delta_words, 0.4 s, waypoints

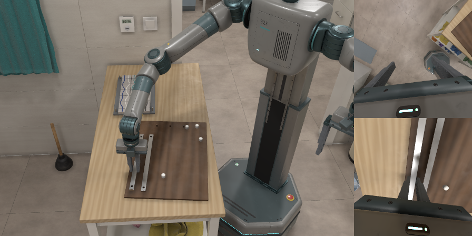R -194 1223 1084, 0 100 0, 100 0 -5, 19. L 483 786 722, 0 100 0, -73 0 68, 128. Base. Camera 1262, 0 65 76, 100 0 0

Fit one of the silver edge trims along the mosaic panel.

R right 4 up 41 away 64 tipaway 0 close 9 L right 0 tipaway 0 B500500500
